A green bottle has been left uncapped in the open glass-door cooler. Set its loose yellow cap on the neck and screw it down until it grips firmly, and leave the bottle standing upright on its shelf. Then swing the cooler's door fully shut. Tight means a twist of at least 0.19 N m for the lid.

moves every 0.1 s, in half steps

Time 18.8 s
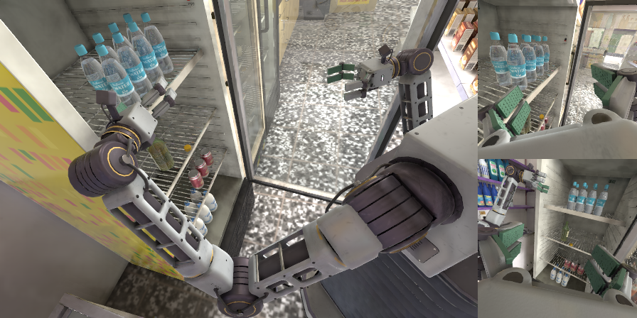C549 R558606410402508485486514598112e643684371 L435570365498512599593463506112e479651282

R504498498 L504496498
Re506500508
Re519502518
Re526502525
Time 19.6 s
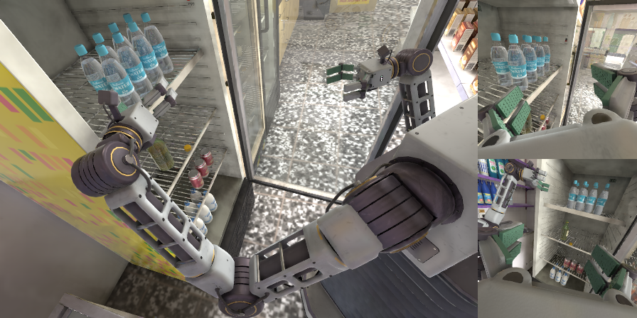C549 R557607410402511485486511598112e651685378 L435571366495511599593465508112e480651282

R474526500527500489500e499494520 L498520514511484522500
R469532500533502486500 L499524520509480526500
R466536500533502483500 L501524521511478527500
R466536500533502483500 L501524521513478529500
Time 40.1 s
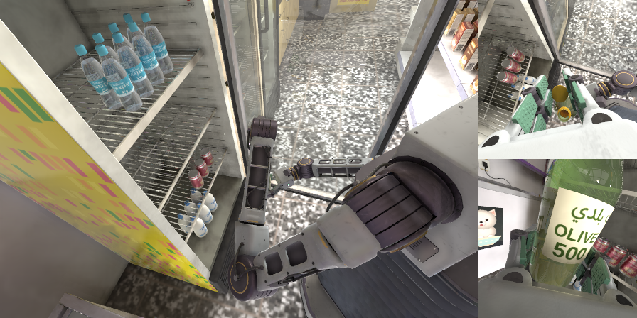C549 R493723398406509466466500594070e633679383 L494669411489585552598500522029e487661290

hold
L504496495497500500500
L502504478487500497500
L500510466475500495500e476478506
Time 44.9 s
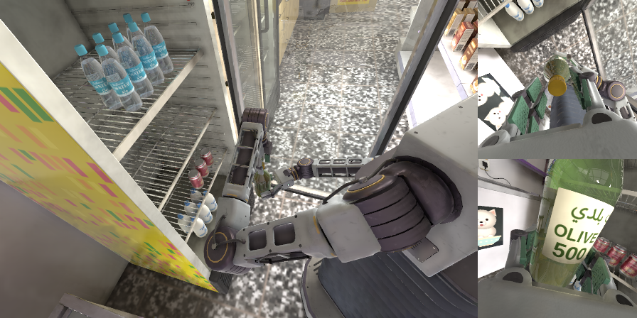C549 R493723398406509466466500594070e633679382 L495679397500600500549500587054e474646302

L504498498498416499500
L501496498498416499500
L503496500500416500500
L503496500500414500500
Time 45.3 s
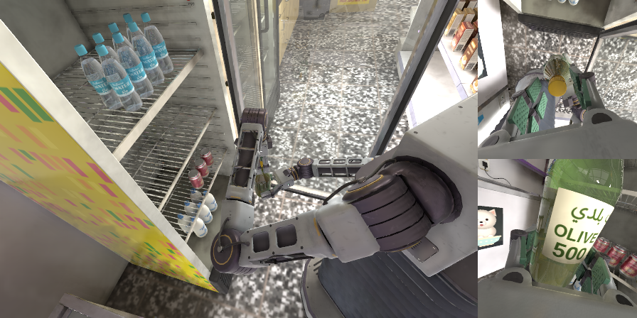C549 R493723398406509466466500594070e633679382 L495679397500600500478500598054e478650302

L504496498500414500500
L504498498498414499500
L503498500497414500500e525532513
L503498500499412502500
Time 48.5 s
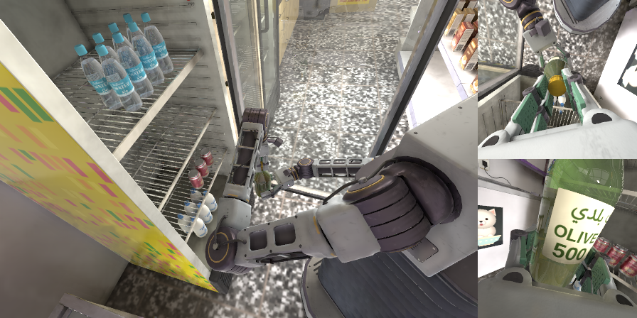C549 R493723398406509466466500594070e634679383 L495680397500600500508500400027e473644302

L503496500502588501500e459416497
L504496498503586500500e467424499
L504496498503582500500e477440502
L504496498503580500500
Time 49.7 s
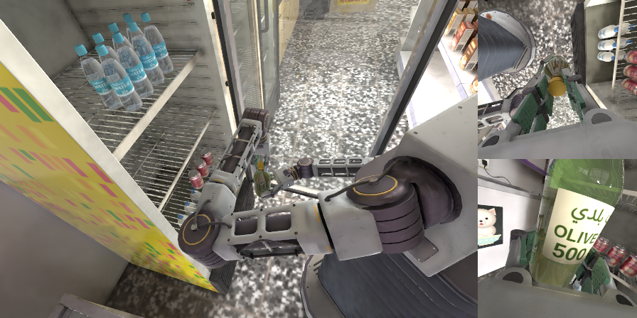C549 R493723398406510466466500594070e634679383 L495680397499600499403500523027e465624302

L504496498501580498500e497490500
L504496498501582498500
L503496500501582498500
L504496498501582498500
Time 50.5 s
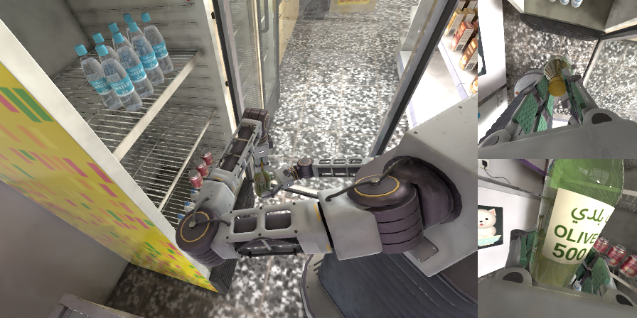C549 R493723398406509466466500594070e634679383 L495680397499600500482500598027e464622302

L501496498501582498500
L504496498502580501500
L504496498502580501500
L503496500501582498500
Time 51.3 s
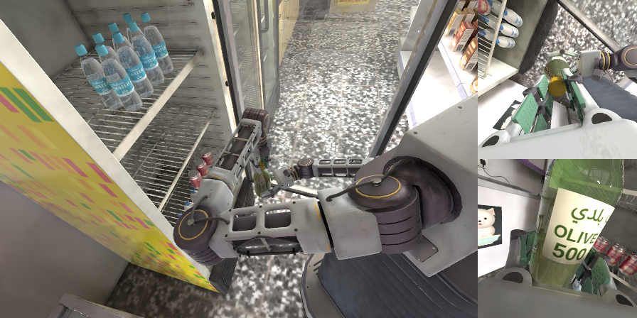C549 R493723398406510468468499595070e634679382 L495680397500600500590500544028e464620302

L504496498500552500500
hold
hold
hold
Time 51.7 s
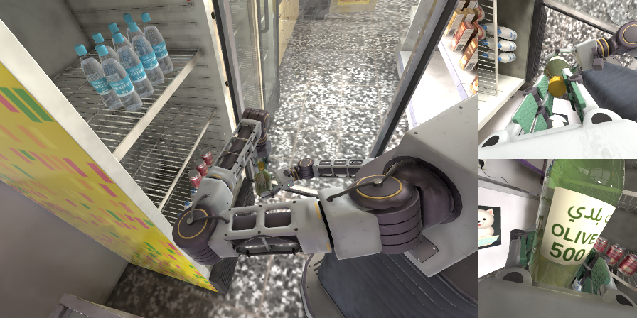C549 R493723398406509468468500595070e634679382 L495680397500600500597500524028e463619302

L503496500500538500500
L504496498502572501500
L504496498502568501500
L503496497500536500500
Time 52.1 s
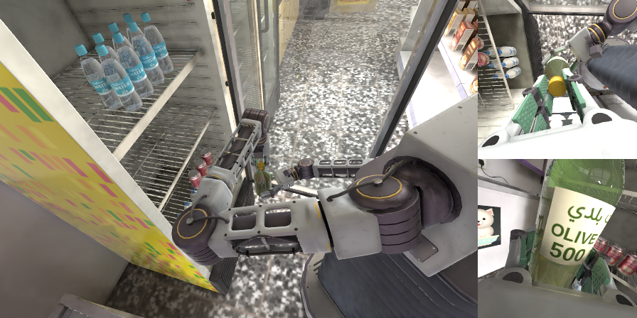C549 R493723398405509469469500595070e634680381 L495680397500600500599500489028e463619302

hold
hold
L503496500
hold
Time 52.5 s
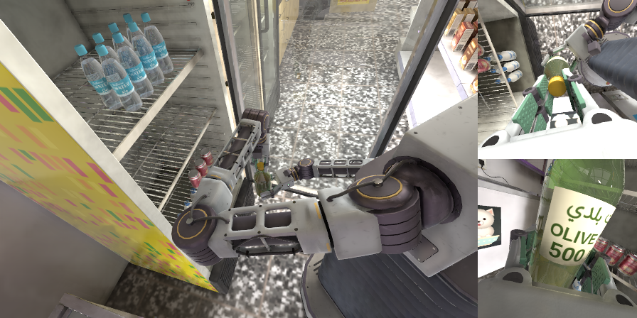C549 R493723398406509468468500595070e634679382 L495680397500600500599500484028e463619302

L503496500500504500540
L504496498500504500540
L504496498500504500540
L501496498500502500540
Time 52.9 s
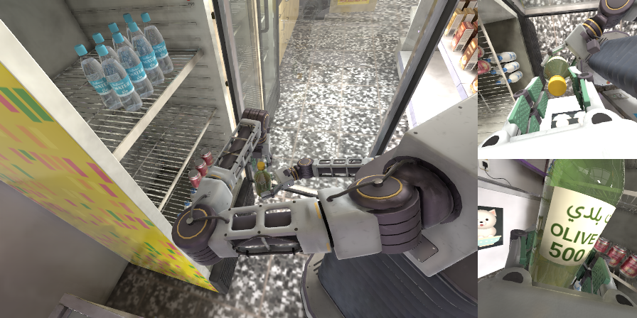C549 R493723398406509466466500594070e634679383 L495680397501600500598500482060e463619302

L501496498500500500540
L503496500502500501529
hold
L504496498499500502500
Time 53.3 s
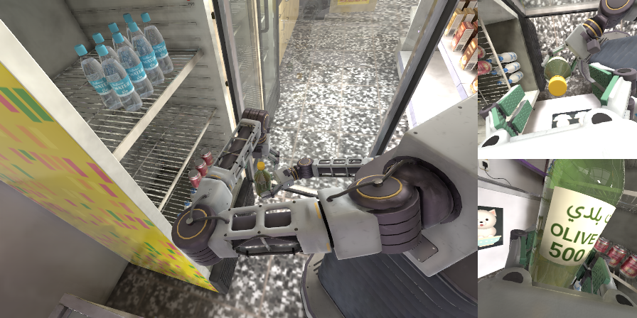C549 R493723398406509466466500594070e634679383 L495680397500600501598500482108e463619301

hold
L503498500500500500500
hold
L504506495510498503500
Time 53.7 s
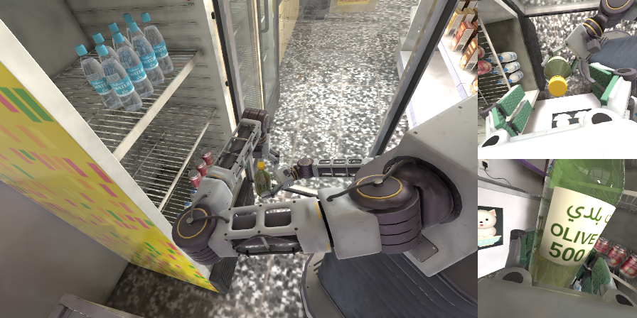C549 R493723398406509466466500594070e634679382 L495680397500600500598500482108e463619302

L505514494523494506500
L505520491532492508500
L506522489536492509500
L506522489536492509500
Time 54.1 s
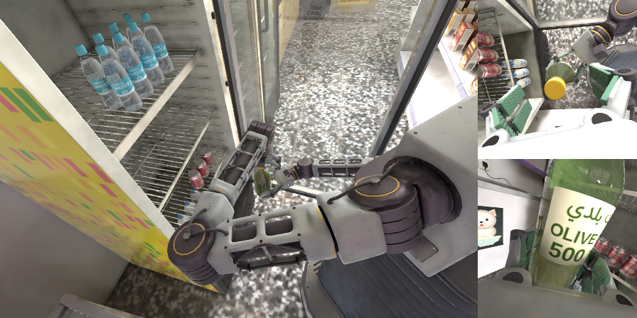C549 R493723398406509466466500594070e634679383 L496685396493598521599509489108e463617291

L506522492536492509500
L506522492536492509500
L505524491536492509500
L505522491535492508500
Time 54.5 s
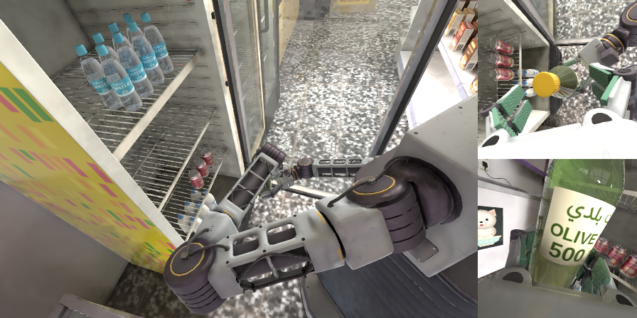C549 R493723398406509466466500594070e633679383 L496691394484588545598518498108e465616280

L508520491534494510500
L506516492532494508500
L504516493532494506500
L505516494531496500500
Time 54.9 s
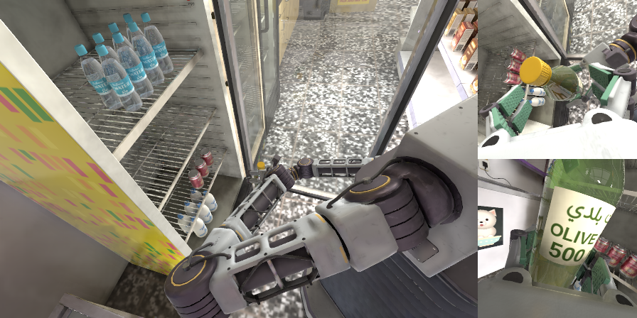C549 R493723398406509466466500594070e633679383 L497695393477573564597523509108e466616274

L504512495533496498500
L501508498532498496500
L500506500532500493500
L500502500532500490500
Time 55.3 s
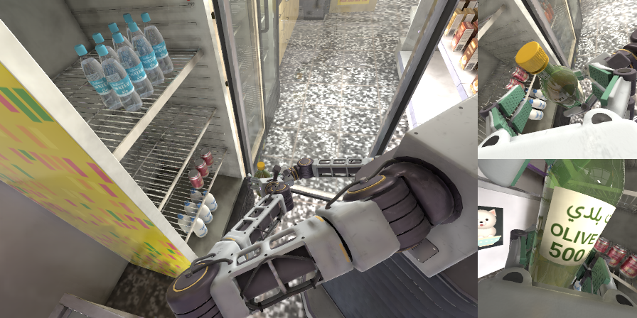C549 R493723398406509466466500594070e633679383 L497698393478556580597517515108e468616270

L500502500530500489500
L499502502529500487500
L499506507530502489500
L497518516531502494500
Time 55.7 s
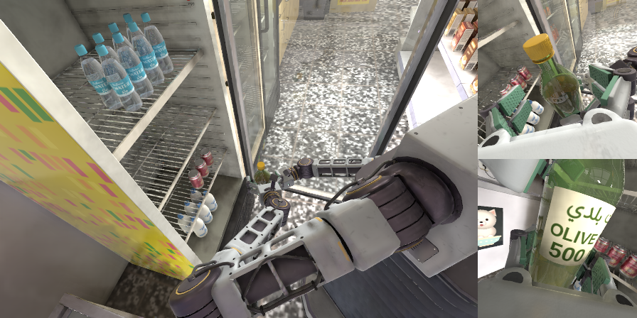C549 R493723398406509466466500594070e633679383 L496699394483539591598504517108e469619269

L498530522529500496500e505552528
L498534524524500499500
L501530521517500501500
L502518510509500502500
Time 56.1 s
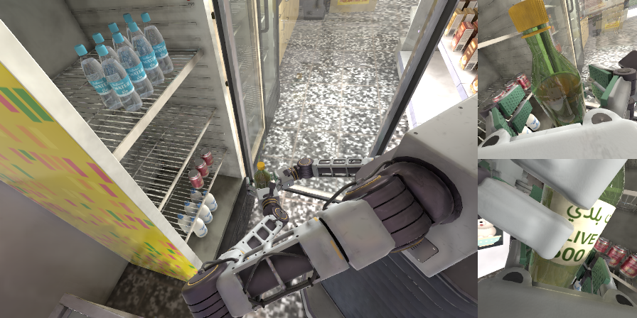C549 R493723398406509466466500594070e633679383 L495707399484522596599500517108e470630274

hold
hold
hold
L503496500500500500460
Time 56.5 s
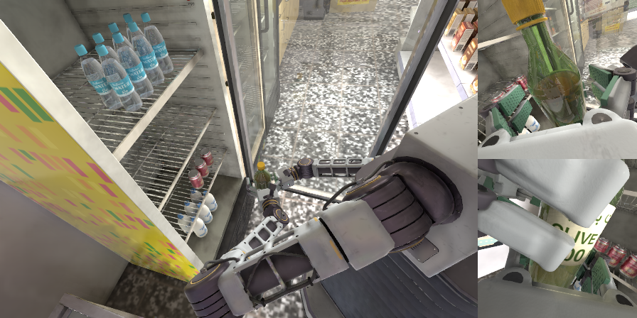C549 R493723398406509466466500594070e633679383 L495708399483521596599500517108e470631275

L502496501500500500460
L503496500500500500460
L503496500500500500466
L501496498
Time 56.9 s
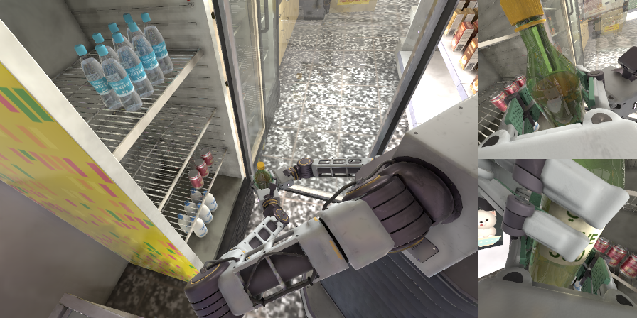C549 R493723398406509466466500594070e633679383 L495708399484521596599500517069e470631275

hold
hold
hold
R506494499502500501524
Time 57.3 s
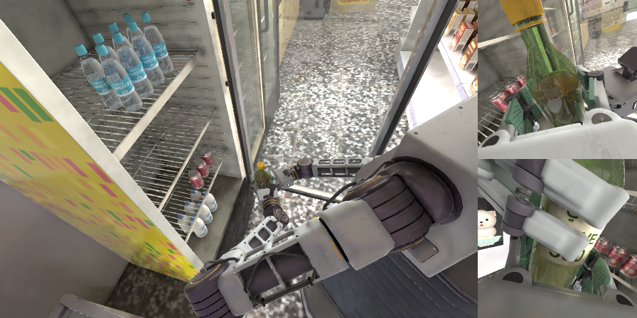C549 R493723398406509466466500594070e633679383 L495707399484521596599499517069e470631275

hold
R504496498
hold
hold
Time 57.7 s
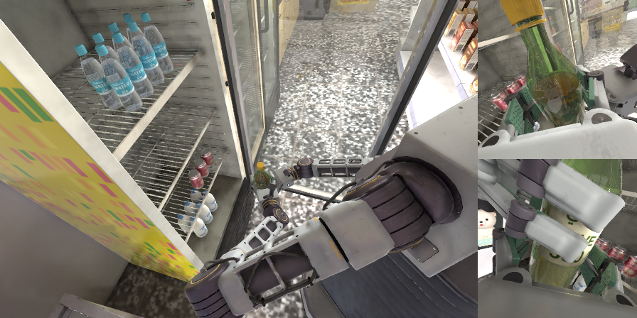C549 R493723398406509466466500594094e633679383 L495708399484521596599500517069e470631275

hold
hold
hold
R512494502 L495494496500498500500
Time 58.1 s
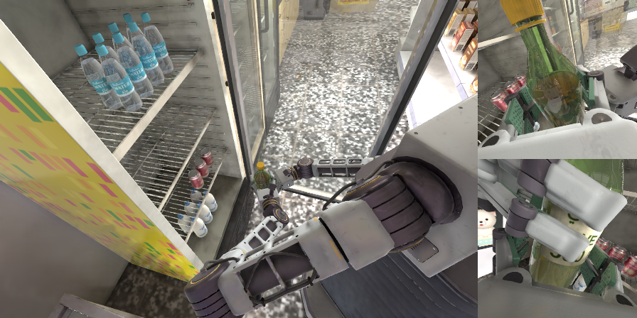C549 R493723398406509466466500594094e633679382 L495708399484521596599500517069e470631275

R541484510 L465490486500494500500
R571474515498500499500 L437484476500492500500
R586466509497502497500 L425474474502488501500
R589462496496502499500 L423466477502484501500
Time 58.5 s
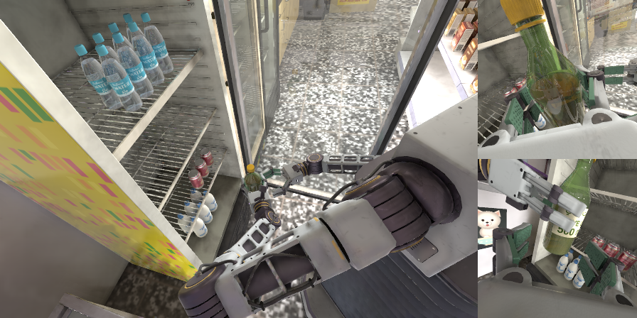C549 R505719400406510467467501594094e649683384 L483705395478521595597500523069e469625271

R588460479494502498500 L424454481500482500500
R583460463494504495500e604500503 L426444485500478500500
R584456453491504495500e606492505 L430430491502476501500
R585454448491504495500 L434420495500474503500
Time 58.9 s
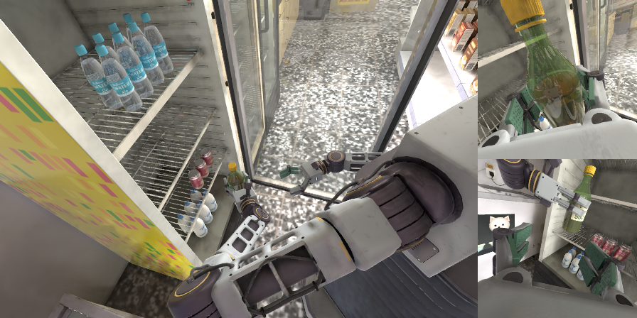C549 R523710394406512470470507595094e673683385 L466694392463521591593500538069e468615267

R586456447492504494500 L437414497500472500500
R589456446491504492500 L440412500500472500500
R592460452491504492500 L440412500502472501500
R595464457491504490500 L440414500502472501500
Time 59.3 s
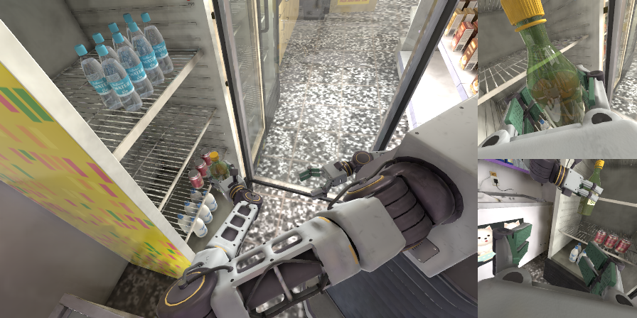C549 R543701383405517473475514596094e696676388 L452677391445521581583500556069e468606264

R599468465492502488500 L438414500502472501500
R603474474492500485500 L433418502502474501500
R605482483494500482500 L430426509502474501500
R604488493494498482500 L425436515502474501500
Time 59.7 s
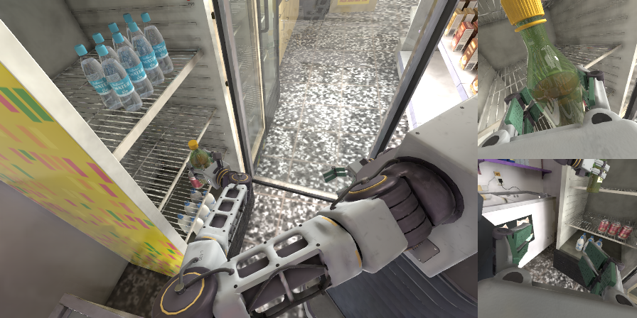C549 R565696377407527473479522595094e717660393 L437660392429521568569500572069e468603263

R601492501494498479500 L422450521500478500500
R600498508495496478500 L420462527500480500500
R601504514495494478500 L419474532502482501500
R600506521497494479500 L417484537502484501500
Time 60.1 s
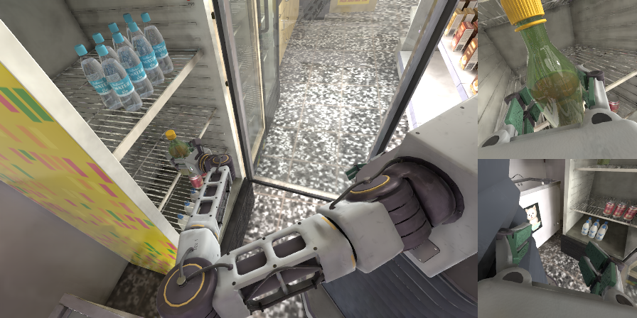C549 R587696379414540470481529594094e731639398 L418653398420521556557500582069e466609270

R601508522495496478500 L417490540502486501500
R603510523496494476500 L420494540500488500500e492540563
R604512525496494476500 L426498539500488500500e493536565
R603510526496494476500 L440506531500490500500
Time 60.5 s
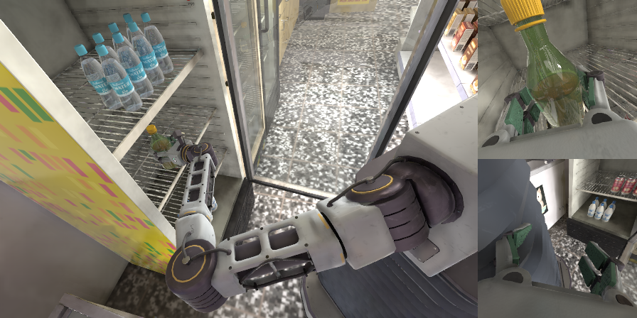C549 R609698384423554466484535592094e738613402 L399652407414521547548500588069e465618282

R603510526496494476500 L458518522499494502500
R606506529498494477500 L478522511
R599506531499496479500 L496522502502500501500
R564502520500496487500 L504512498
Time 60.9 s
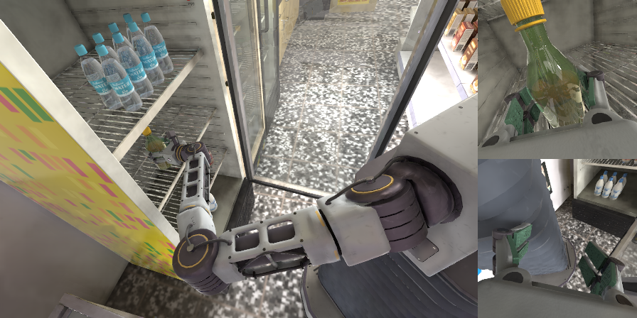C549 R630700391435566462487539591094e737589405 L393658410413521544545500589069e465623288

hold
L504496498
hold
hold
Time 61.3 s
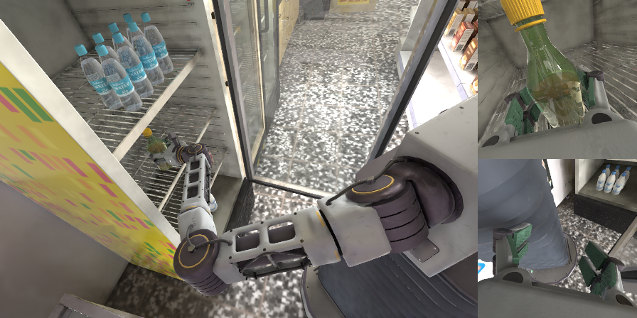C549 R633700392437567462487539591094e737587405 L393658410413521544545500589069e465623288

R503498500
R504500498
R504500498
hold
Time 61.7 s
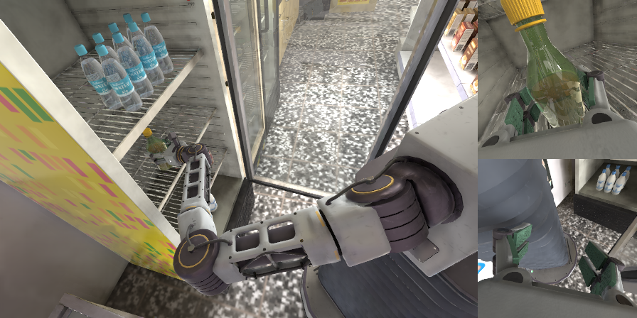C549 R633700392437567462487539591094e737587405 L393659410413521544545500589069e465623289

hold
R543496520501498493460 L503496500500500500540
R582494545502498486460 L503496500500500500540
R592490561504496485460 L504496498500500500540
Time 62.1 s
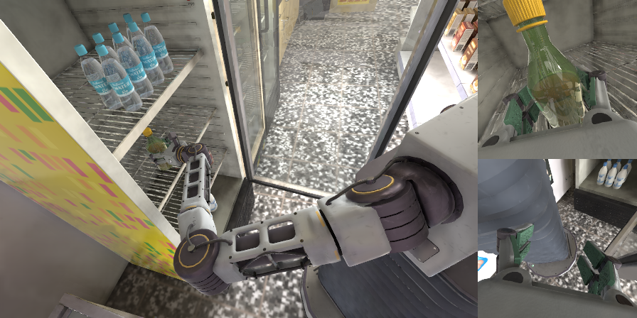C549 R642700397441571462488539591082e736580404 L393658410413521544545500589079e465623289

R584484568507496488460 L509498495500500500533
R574478577511496493460 L534496481
R562472582513496497460 L562494466
R549466588514498502470 L584492455
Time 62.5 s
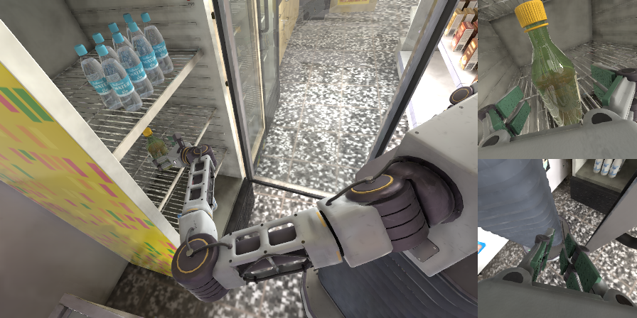C549 R657696414446577466488533594012e735569399 L400658407413521544545500589112e465621284

R538462592516498506500 L593490450
R526458594518498510500 L595490449
R517454598520498514500 L593492450
R507454597518498515500 L590494445500500497500
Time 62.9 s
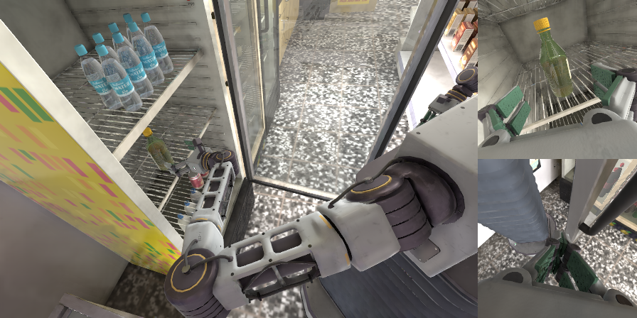C549 R664686434441577475484520597000e737567394 L421656396413521545546500589112e466614274

R497452594518498515500e507522504 L582494436502502494500
R488454583518496515500 L557494428505506488500
R483456574517496514500 L536496423506508484500
R478458565514494514500 L518498422505508481500
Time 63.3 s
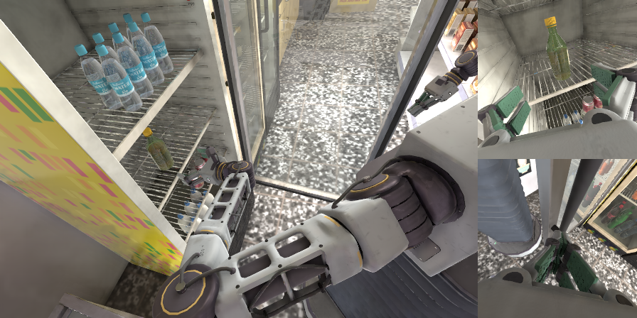C549 R661677454433572483480505598000e739572395 L434656382417526549549493587112e469600262

R471458559513492513500 L504498423507510480500e540416430
R464460556513490513500 L493500427508512478500e551430426
R454460553511488515500 L488500420510512475500e564436420
R443458546510486513500 L488500414509514474500e575442419
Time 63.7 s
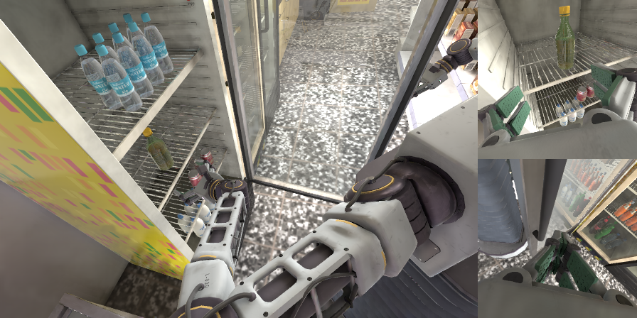C549 R653668467427566483472494596000e739583399 L434656365426536557554479582112e480583246

R435458540510486513500 L489498416509514474500
R430462531507484514500 L491500417509514474500
R427462525505482512500 L490500419509512476500
R425466518505482509500 L488500420509512476500
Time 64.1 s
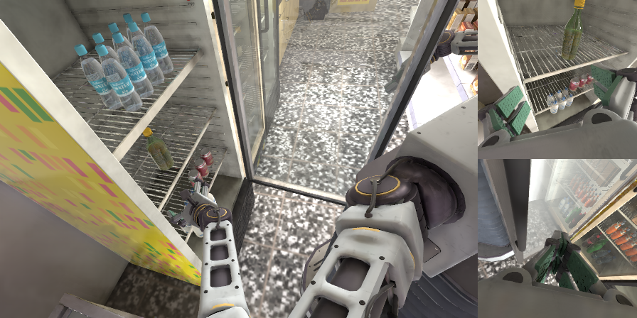C549 R640661473424561477462487592000e737601407 L432656350438543566556465575112e497575232

R423468511505482509500 L487500419508514475500
R418468507504482508500 L487500416508514475500
R414468504502480510500 L489500413509514474500
R409468503502478510500 L489500410510514472500e552534468
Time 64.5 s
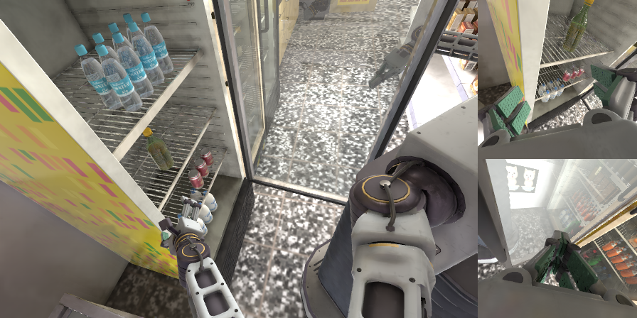C549 R620653476424555466449481584000e726621416 L430657330456549576555448565112e514583219

R407468503502478510500 L489498407510516472500e534506484
R402466505502478510500 L487496406512518471500e515498494
R400466505502476510500 L486496408510516472500
R398462504502476510500 L487494416510514475500
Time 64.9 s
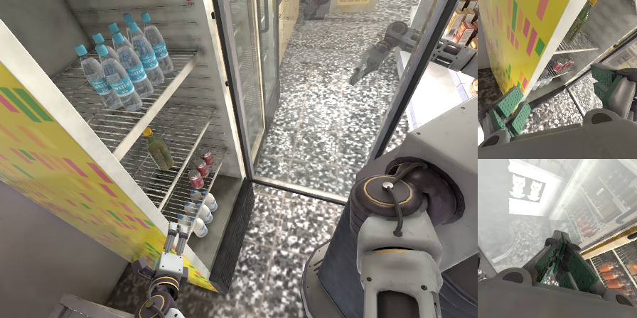C549 R599647478427550453436476573000e705633429 L427657310476549584548431554112e520585217

R399464502502476510500 L494496445506510484500
R402464502504476511500
R408466504504478511500 L500496497500500500500
R420470506504482508500
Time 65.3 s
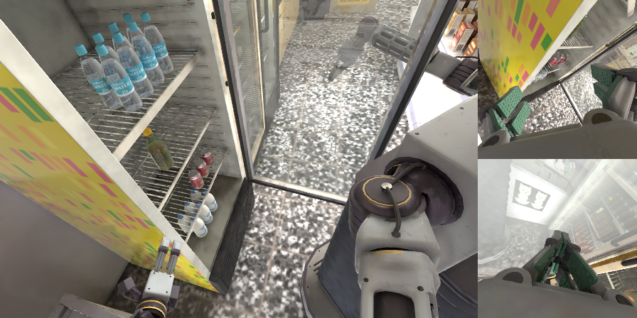C549 R579640478433547442427471561000e680634438 L426657303483548586545426550112e519585217

R451480503502488504500
R486490498
hold
hold
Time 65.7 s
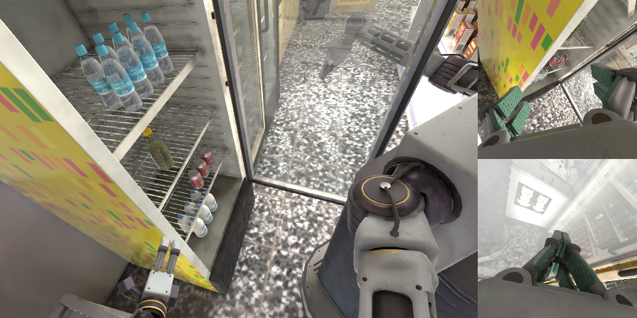C549 R570637479437545437423469555000e671632440 L426657303483548586545426550112e519585217

hold
hold
L500498500
R501498498 L499500502
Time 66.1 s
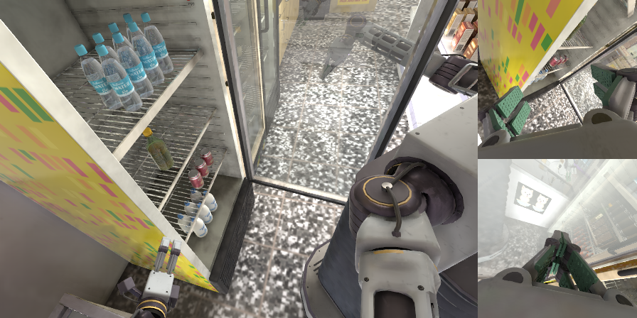C549 R570637479436545438423469556000e671632440 L426657303483548586545426550112e519585217

hold
hold
hold
R497498482
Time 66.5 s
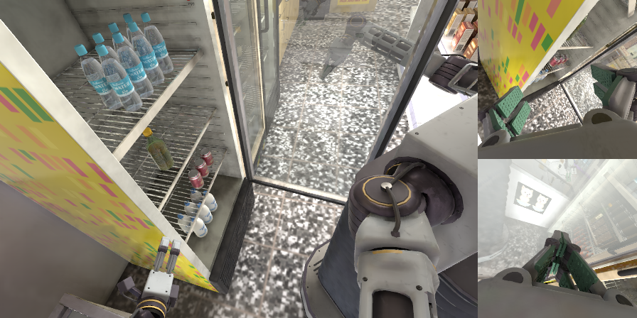C549 R570637479436545438423469556000e671632440 L426657303483548586545426550112e519586217

R490498465e512506495
R486498457502502501500
R484496453
R479498441500506500500
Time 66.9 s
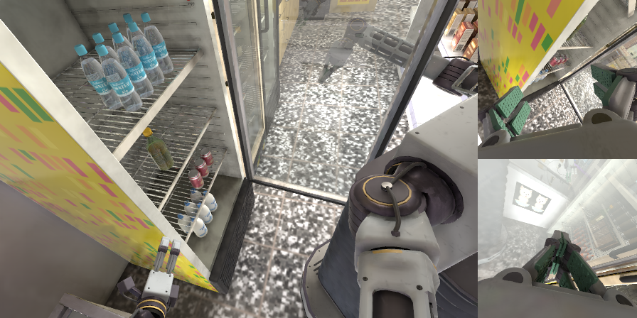C549 R567637471436546439424468556000e675634439 L426657303483548586545426550112e519585217

R472496424501512498500
R459496399501516498500 L501498498
R453496391503518497500
R446496393503520497500
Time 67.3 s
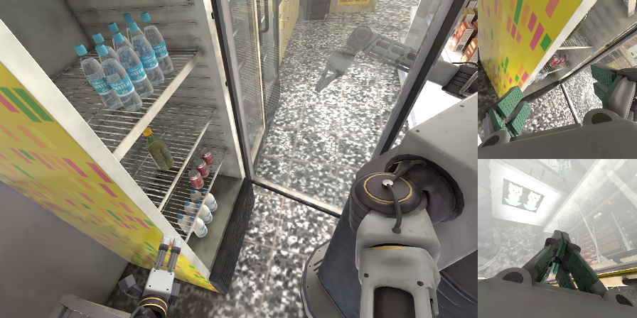C549 R559637454429548448431469566000e683639435 L426657304483548586545426550112e519586217

R443496403501520498500
R440498413501518498500e492504501 L502496501
R438498425501518498500e479500506
R434498429500518500500e465502507 L506496502
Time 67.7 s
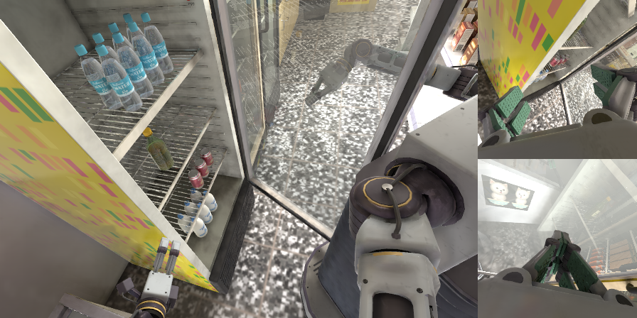C549 R545637434423550460441469575000e682640434 L426658303483548586545426550112e518585217

R430496428499518502500
R424494432500518500500 L503496497
R419494435500518500500
R412496440500516503500 L500498497
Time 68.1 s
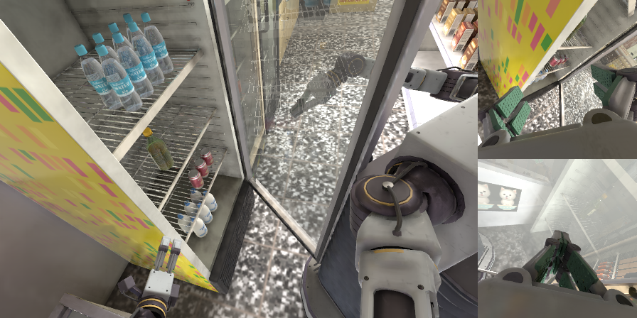C549 R529637420419550471452469582000e671641436 L426657304483548586545426550112e518585217

R407496446500516503500
R405498452500516503500
R404498459499514504500e404504490
R403496469499512504500
